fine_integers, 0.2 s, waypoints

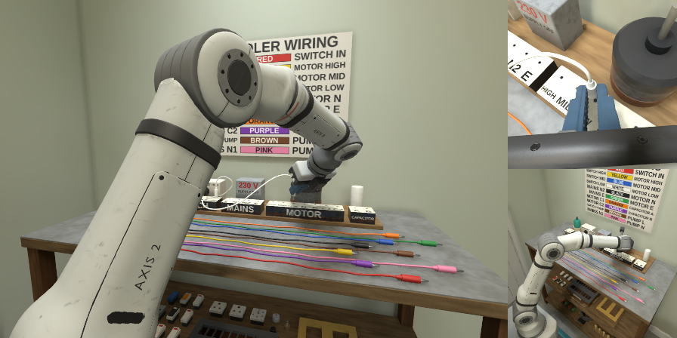R 675 -167 89, 60 47 -64, 62 -78 0, 10. Camera -55 -208 248, 97 22 -14, 22 -97 0
67533,-16721,8902,-24773,-8622,-11519,965

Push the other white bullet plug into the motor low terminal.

67769,-16828,8307,-24760,-8599,-11535,12
